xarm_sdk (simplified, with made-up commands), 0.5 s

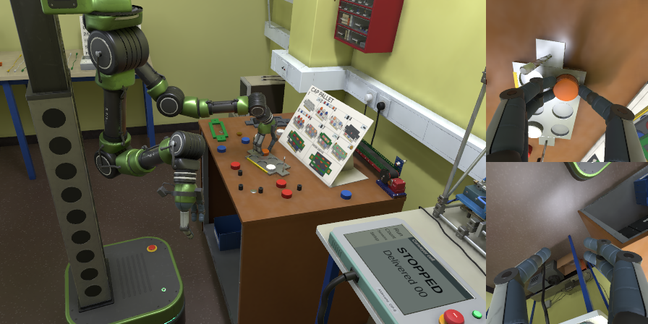R 207 -467 116, 16 0 -99, 55 83 9, 50, tips 0 -34 146, 12 33 146, -12 33 146. L 666 24 29, -4 -1 -100, 96 26 -4, 31, tips 0 24 145, 12 -24 146, -12 -24 146. Base. Camera -9 -1297 826, 34 79 -50, 93 -38 4
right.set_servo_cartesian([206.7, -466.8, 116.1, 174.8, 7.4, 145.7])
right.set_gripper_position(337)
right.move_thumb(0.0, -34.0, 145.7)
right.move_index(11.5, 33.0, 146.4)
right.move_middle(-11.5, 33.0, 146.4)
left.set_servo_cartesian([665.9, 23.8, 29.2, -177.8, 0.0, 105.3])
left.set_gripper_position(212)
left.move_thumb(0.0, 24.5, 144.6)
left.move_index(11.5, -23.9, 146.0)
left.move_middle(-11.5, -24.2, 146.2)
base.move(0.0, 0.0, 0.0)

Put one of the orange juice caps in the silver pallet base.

right.set_servo_cartesian([206.6, -466.9, 116.1, 174.8, 7.5, 145.7])
right.move_thumb(0.0, -33.9, 145.9)
right.move_index(11.5, 33.4, 146.4)
right.move_middle(-11.5, 33.4, 146.4)
left.set_servo_cartesian([665.5, 24.5, 29.1, -177.8, 0.0, 105.3])
left.set_gripper_position(199)
left.move_thumb(0.0, 24.6, 144.6)
left.move_index(11.5, -24.3, 146.0)
left.move_middle(-11.5, -24.7, 146.2)
